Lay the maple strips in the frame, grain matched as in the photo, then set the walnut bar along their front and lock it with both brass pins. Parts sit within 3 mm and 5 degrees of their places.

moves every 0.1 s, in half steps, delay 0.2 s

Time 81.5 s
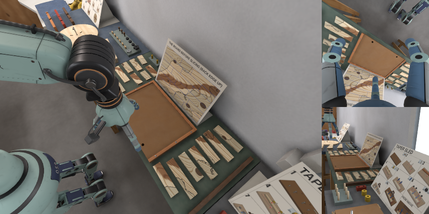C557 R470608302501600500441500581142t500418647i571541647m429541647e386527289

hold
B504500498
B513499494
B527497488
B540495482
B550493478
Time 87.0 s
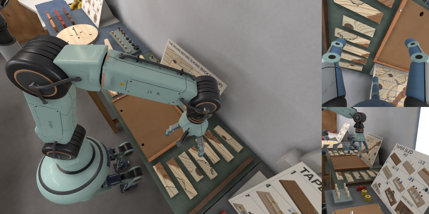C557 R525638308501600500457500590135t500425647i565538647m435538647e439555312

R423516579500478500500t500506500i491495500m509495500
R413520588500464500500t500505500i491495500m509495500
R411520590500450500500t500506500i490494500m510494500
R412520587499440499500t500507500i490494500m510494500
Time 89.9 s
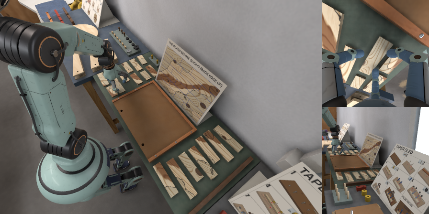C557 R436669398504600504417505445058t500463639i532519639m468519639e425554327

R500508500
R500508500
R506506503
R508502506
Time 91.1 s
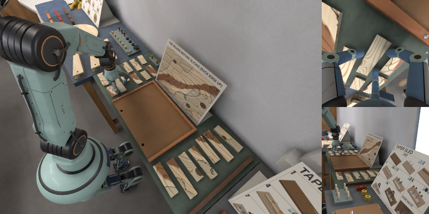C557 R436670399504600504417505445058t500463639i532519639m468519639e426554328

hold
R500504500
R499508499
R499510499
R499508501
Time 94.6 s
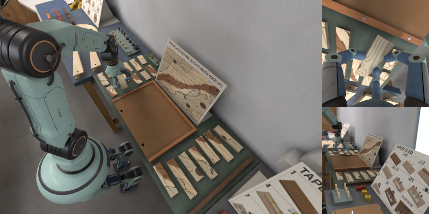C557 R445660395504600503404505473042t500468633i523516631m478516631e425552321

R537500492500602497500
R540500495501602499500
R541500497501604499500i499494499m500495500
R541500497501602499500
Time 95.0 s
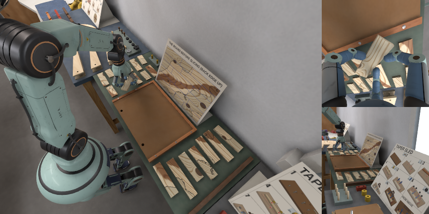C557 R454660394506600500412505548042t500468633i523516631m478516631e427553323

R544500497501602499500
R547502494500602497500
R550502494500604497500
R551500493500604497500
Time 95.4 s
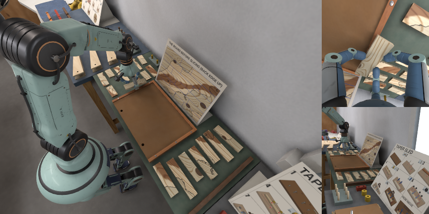C557 R465660393504600496480505598041t500468633i523516632m478515632e429554326

R551500490500602500500
R553502489500602500500
R554504487500598497500
R563506482500584497500
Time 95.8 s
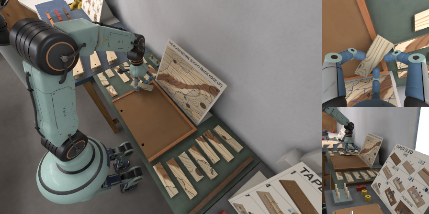C557 R475660391500600494545505589041t500468633i523516632m478515632e434557329

R564512478499566499500
R550518483499538499500
R527522491i500494499m499495499
R511514495
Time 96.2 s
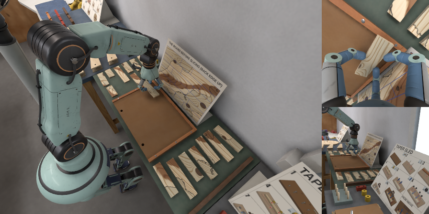C557 R487663387498600494582505557041t500468633i523516632m478515632e439559332

hold
hold
hold
hold
R500508500500500497500
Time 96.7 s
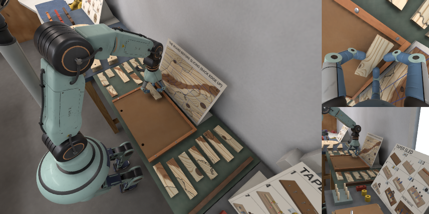C557 R489665386499600494582505557041t500468633i523515632m478515632e440560332

R500516503
R500516503500502497500
R500512503
R497508503
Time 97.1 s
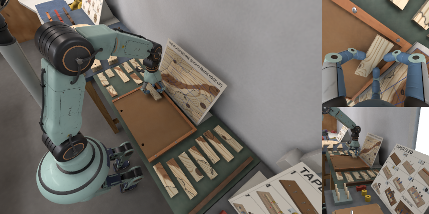C557 R489667387500600494583503556042t500468633i523515632m478515632e440560333

R494504506
hold
R499502501
hold
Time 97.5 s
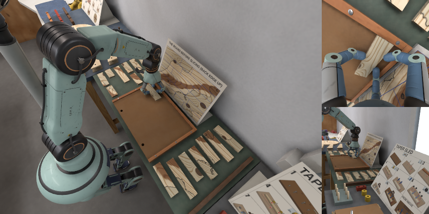C557 R488668387501600494583503556042t500468633i523515632m478515632e441561333

hold
R499500501t500505498i500497499m500497499
R499496501501500499500t500502500i500499500m500499500
R499494501503500497500t500499501i501500500m499500500
R500490500504500496500t500497504i503501500m497502500
R502490496510500490500t500494507i505502502m495503501
R504490493516500488500i509504506m491504506
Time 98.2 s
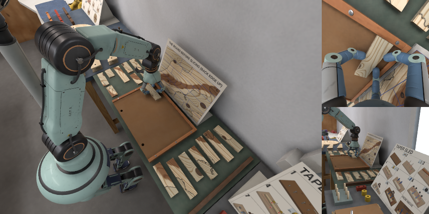C557 R488667387502600495583501556043t500467634i523516632m477515632e439560332

R506490492517500489500t500498502i507503506m493502506
R509494495514500492500t500499500i505501504
R514498503t500501498
R520500512501498499500t500500499
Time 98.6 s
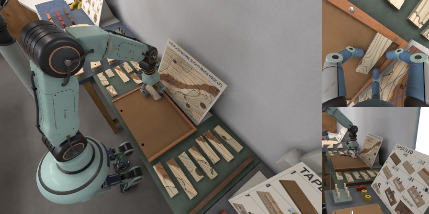C557 R489665386510599506583489555058t500462640i531519638m469519638e435556326

R525500518t500501499
R526500516
R518500510
hold
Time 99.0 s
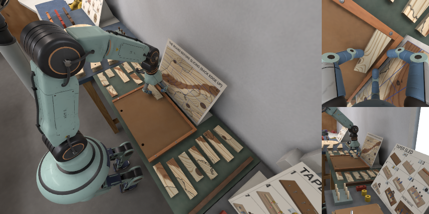C557 R494665389511599508582487556058t500463639i532519638m468519638e438558329

R496494498
R490490496
R486478502
R480470514499494501500
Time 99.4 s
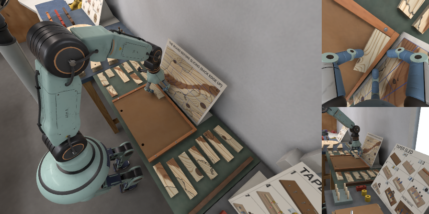C557 R495664389511599508582487556058t500463639i532519638m468519638e437558328

R470476526497468503500
R462486533497440503500
R462492533497420503500
R465496527496408504500
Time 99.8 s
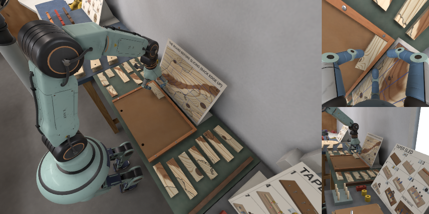C557 R488659394508599509567488573058t500463639i532519638m468519638e435557328

R468500525496406504500
R467502523496404504500
R467500523496402501500
R470500523496402498500
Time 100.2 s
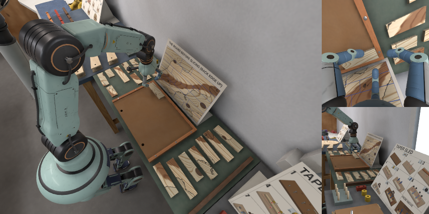C557 R480659400500600508504492600058t500463639i532519638m468519638e436558331

R470500523496402498500
R473500523496406498500
R474500522496406496500
R478500524496404496500
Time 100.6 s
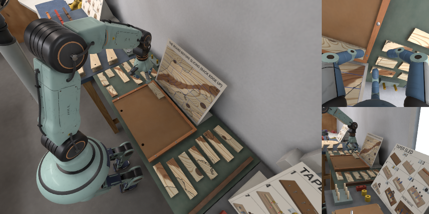C557 R474659405497600503437496577058t500463639i532519638m468519638e436559335

R484500524497404497500
R488502525499404496500
R494500525500402494500
R499500525503404494500
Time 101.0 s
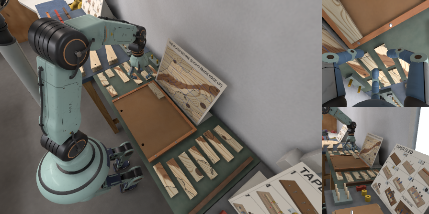C557 R470659409500600500403500525058t500463639i532519638m468519638e435560338

R508504528502412496500
R512508533502424496500
R513524537503450497500
R512540533501476499500
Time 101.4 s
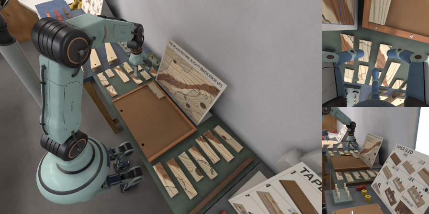C557 R471660416504600502412504452058t500463639i532519638m468519638e436562342

R507540519501492499500
R503530506
R500516500
R500506500
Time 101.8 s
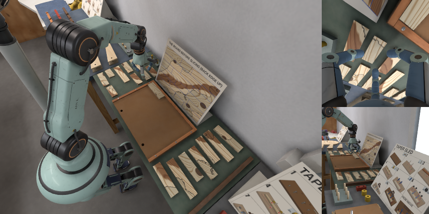C557 R473667421504600503418505443058t500463639i532519638m468519638e439566347

R500502500
hold
hold
R500504500
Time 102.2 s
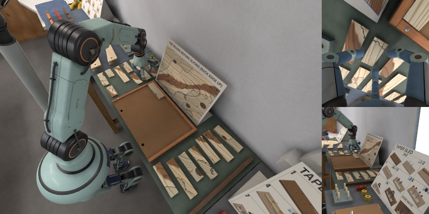C557 R473668421504600503418505443058t500463639i532519638m468519638e439566348

R500510500
R501516499
R501516499
R500514500
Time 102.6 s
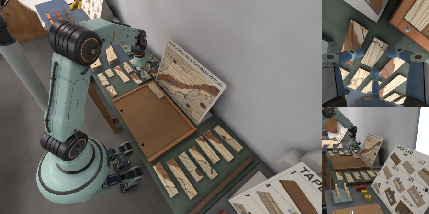C557 R473670421504600504418505443058t500463639i532519638m468519638e439567348

R500510500
hold
R501502501
hold
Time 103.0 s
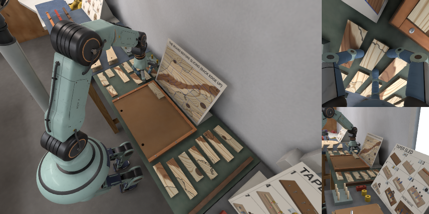C557 R473672421504600504418505443058t500463639i532518638m468518638e439567349

hold
R500504500t500502498i494497494m505497494
R500508500t500510496i499499500m501499500
R500510500t500504499i496497499m504497499
R500506500t500504498i495497499m505497499
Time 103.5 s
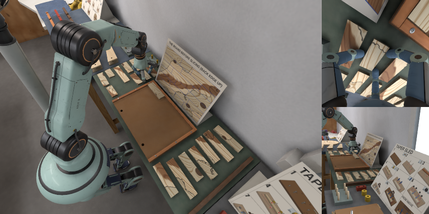C557 R473673421504600503418505443051t500466637i529517635m471517635e440568349

R500508500m505496498
hold
Rt500504497i496498498m503497498
Rt500505496i496496496m504497496
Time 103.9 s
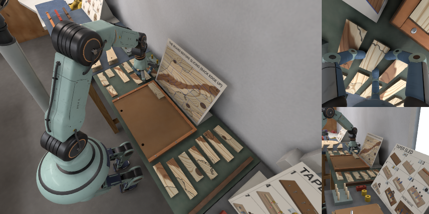C557 R473673421504600504418506443046t500467635i526516634m474516634e440568349

R500504500t500507496i495495496m505496496
R500500500t500506497
R500494500
R500488500
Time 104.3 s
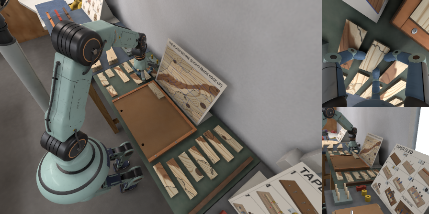C557 R473673421505600504418506443043t500468633i523515632m477515632e440568349

R500472500
R500458497
R495452480
R488456459
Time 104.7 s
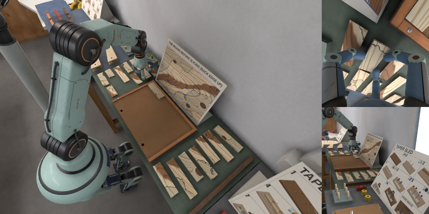C557 R473666420504600504418506443042t500468633i523515632m478515632e439566347

R479470426
R471486400
R468494385500502500500
R466496380
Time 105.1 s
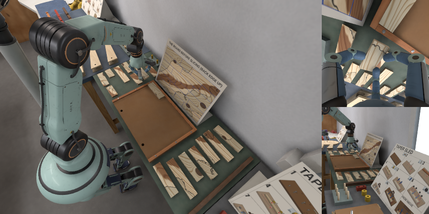C557 R468661403505600504418506444041t500468633i522515632m478515632e433558334

R463498377499502501500
R465502379
R469508392
R474514412
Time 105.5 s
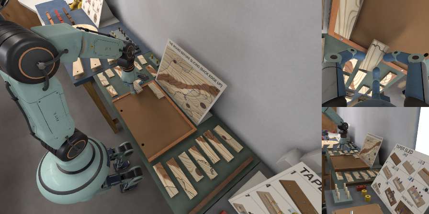C557 R461661380505600505417506445041t500468633i522515632m478515632e423551313

R483520442
R492520469m500495499
R497512489
hold
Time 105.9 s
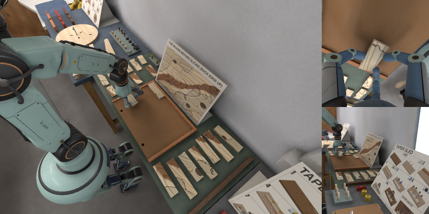C557 R457664366504600504417506445041t500468633i522515632m478515632e418549305

Ri498497498m502497498
R500500500
hold
hold
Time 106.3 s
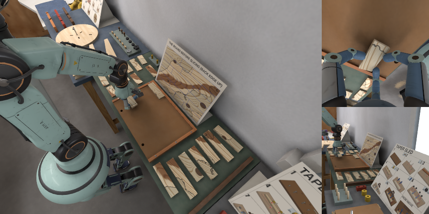C557 R457665366504600504417506445041t500468633i522515631m478515631e418549305

R501506499
R503512500
R503514500
R500512500
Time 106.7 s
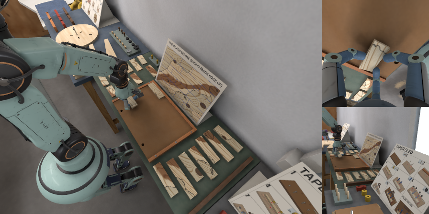C557 R458666366504600504417506445041t500468633i522515631m478515631e418549306

R499510499
hold
R500502500
hold
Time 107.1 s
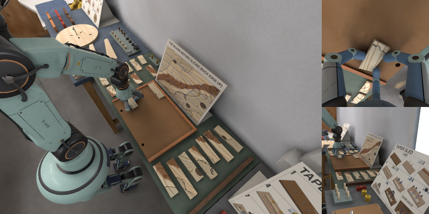C557 R458668366504600504417506445041t500468633i522515631m478515631e419550307

hold
R500498500
R500496500t500504500i501498501m499498501
R500494500t500499504i506501505m494501505
R500492500t500496505i510503507m490503507
R500492500i510503506m490503506
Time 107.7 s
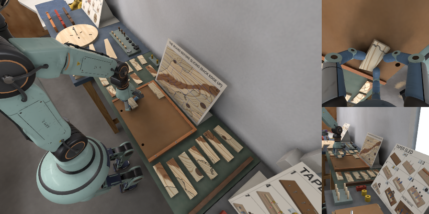C557 R458667366504600504417506445042t500468634i523516633m477516633e419550307

R500492500t500497501
R500486500
R500480500500502500500i501500500m499500500
R500484500500512500500
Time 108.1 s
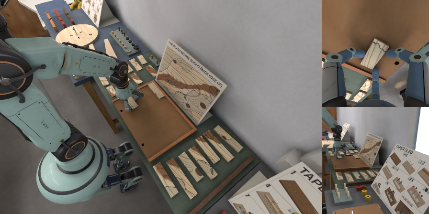C557 R458665366504600504417506445058t500464637i532519639m468519639e418549306

R501494501500526500500
R500500503500546500500t500499501
R500500503500564500500
R500500506499582499500
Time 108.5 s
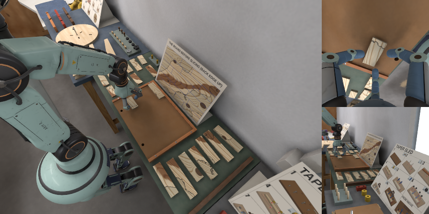C557 R458663366505600503405506468058t500464638i532518638m468518638e417549305

R501500507499592499500
R501500507500598500500
R503500506500600500500
R506500506500600500500
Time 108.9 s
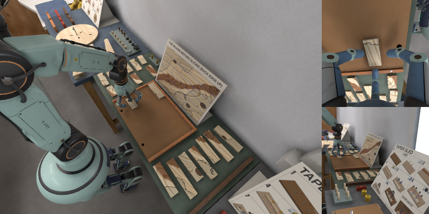C557 R458663367506600499404506526058t500463638i532518638m468518638e419550307

R507500507500598500500
R507500504500598500500
R508500503500596500500
R510500502499596499500
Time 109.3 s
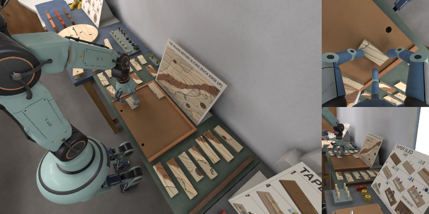C557 R459663368503600495455505589058t500463638i532518638m468518638e421550310

R508500500499600499500
R507500499500600500500
R509500497500598500500
R510500496500594500500
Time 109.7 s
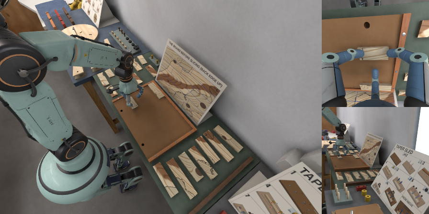C557 R461663368499600494527506596058t500463638i532518638m468518638e423551312

R509502495500588500500
R506502494499574499500
R503502494499554499500
R502502496500532500500
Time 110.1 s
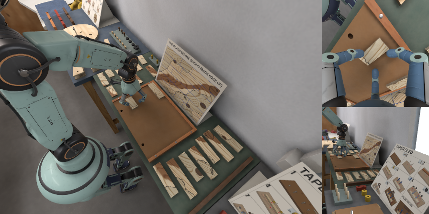C557 R463663367496600495574506567058t500463638i532518638m468518638e423551313

R501502499500516500500
R500502500500508500500
hold
hold
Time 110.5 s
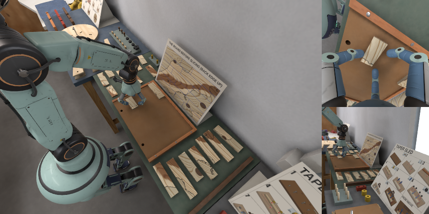C557 R463664367495600496584506554058t500463638i532518638m468518638e423551313

hold
hold
R500504497503496497500
R499510496506494497500
R497514497
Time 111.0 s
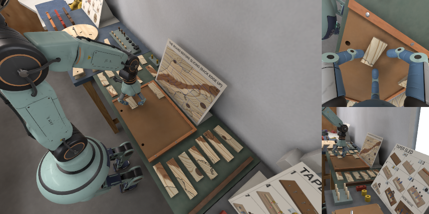C557 R463664367496600497583505555058t500463638i532518638m468518638e423551312

R499516499
R501512501
R500508500
R500504500
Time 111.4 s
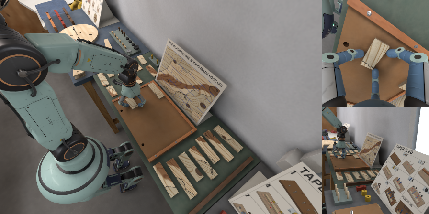C557 R463667366496600498583504556058t500463638i532518638m468518638e423551313

hold
hold
R500506500t500509495i490494494m510494494
R500508500t500506498i497498499m503498499
R500510500i494497498m506497498
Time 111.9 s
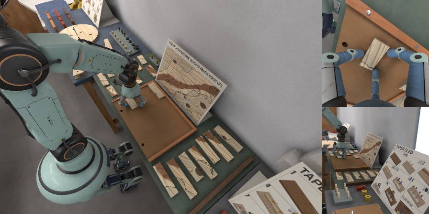C557 R463668366497600499583504556050t500467636i528516636m472516636e423551313

R500508500t500502500i497498500m503498500
Rt500503498i497498499m503498499
Rt500504498m503498499
Rt500505497i497498498m503498498
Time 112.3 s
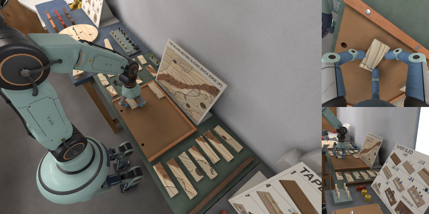C557 R463668366497600499583503556047t500467636i526515635m474516635e424551314

hold
R497504500t500508495i495496496m505496496
R499500499
R500494500
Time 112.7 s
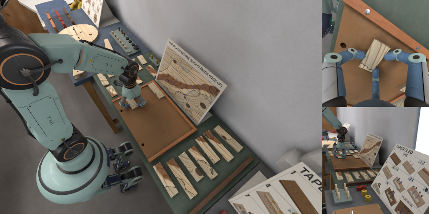C557 R463669366497600499583503556045t500468635i525516633m475516633e424551314

R500488500t500506497i498496498m502495498
R500482500
R500478500
R500474500
